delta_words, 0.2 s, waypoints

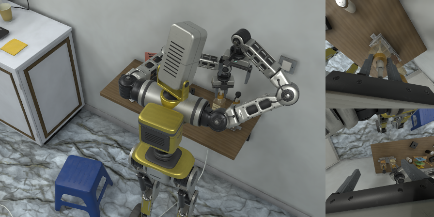R 331 1144 1266, 0 100 0, -90 0 44, 110. L 339 1475 1484, 0 100 0, 100 0 6, 35. Base. Camera 1660, 1 73 68, 100 -2 0

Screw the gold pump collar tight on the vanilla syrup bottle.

R right 0 L right 1 down 1 near 1 tipaway 0 open 22 B500500500
